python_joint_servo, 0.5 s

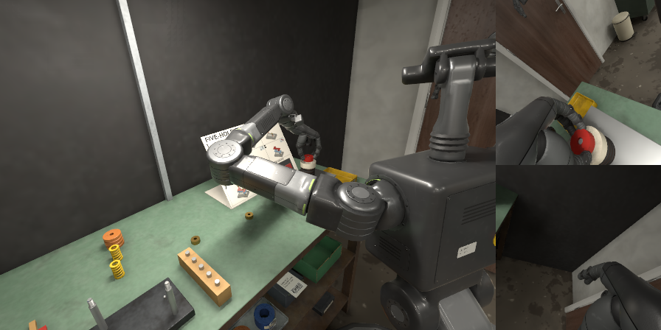R joints 111 76 -43 92 85 -115 13, 383 -483 334, 0 0 -100, 100 0 0, 96, tips 15 -12 123, 23 106 124, 6 106 125, -10 40 67, -21 39 60. L joints 110 44 -81 100 122 -75 -32, 444 96 181, 0 0 -100, 1 100 0, 27, tips 15 -27 123, 25 -69 125, 5 -70 124, -10 -40 63, -21 -39 57. Torso joints 206. Base. Camera -298 551 553, 87 -26 -42, -31 -95 -7
right.servo_j([1.943, 1.323, -0.745, 1.604, 1.480, -2.006, 0.221])
right.gripper.move(0.096)
right.move_thumb(0.015, -0.012, 0.123)
right.move_index(0.023, 0.106, 0.124)
right.move_middle(0.006, 0.106, 0.125)
right.move_ring(-0.010, 0.040, 0.067)
right.move_little(-0.021, 0.039, 0.060)
left.servo_j([1.926, 0.770, -1.410, 1.740, 2.135, -1.302, -0.564])
left.gripper.move(0.027)
left.move_thumb(0.015, -0.027, 0.123)
left.move_index(0.025, -0.069, 0.125)
left.move_middle(0.005, -0.070, 0.124)
left.move_ring(-0.010, -0.040, 0.063)
left.move_little(-0.021, -0.039, 0.057)
torso.move(0.206)
base.move(0.000, 0.000, 0.000)

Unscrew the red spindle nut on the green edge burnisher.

right.servo_j([1.947, 1.320, -0.744, 1.601, 1.479, -2.009, 0.220])
right.move_little(-0.022, 0.039, 0.059)
left.servo_j([2.193, 0.839, -1.649, 2.055, 1.657, -1.116, 0.586])
left.gripper.move(0.013)
left.move_thumb(0.018, -0.051, 0.116)
left.move_index(0.022, -0.056, 0.122)
left.move_middle(0.005, -0.058, 0.121)
left.move_ring(-0.010, -0.040, 0.058)
left.move_little(-0.021, -0.040, 0.053)
torso.move(0.205)
